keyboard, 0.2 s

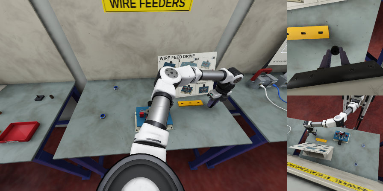R 437 544 437, 0 100 0, 97 0 26, 26. Base. Head -4 47. Camera 599, 0 73 69, 100 0 0

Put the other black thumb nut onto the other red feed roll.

> a37 r25 s12 q8 x26
